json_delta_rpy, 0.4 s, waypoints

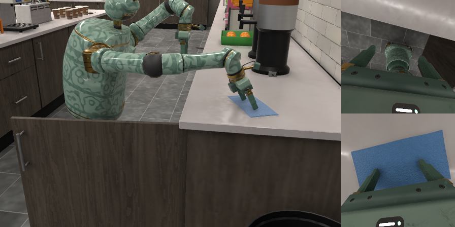R 775 -245 888, 44 18 -88, 37 -93 0, 100. L 463 108 994, 0 0 -100, 0 -100 0, 110. Camera 659 -1584 1366, -14 91 -38, 99 16 1

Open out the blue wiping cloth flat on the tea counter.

{"right": {"position": {"x": 0.3, "y": 0.2, "z": 0.1}}, "left": {"position": {"x": -0.1, "y": -0.1, "z": 0.1}}}
